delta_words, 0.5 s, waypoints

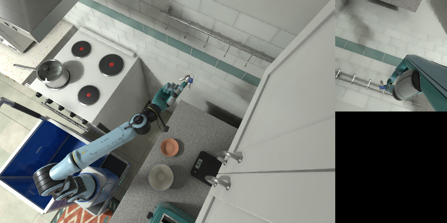R 76 792 388, 65 -53 54, 21 81 55, 0, tips 18 49 146, 20 63 148, 7 53 75, -12 51 67, -26 50 61. Camera 2174, 0 95 31, 100 0 0

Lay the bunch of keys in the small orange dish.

R left 45 down 140 near 124 tipnear 5 cw 34 tipleft 17t505518492i503483493m500500500r500500500l500500500
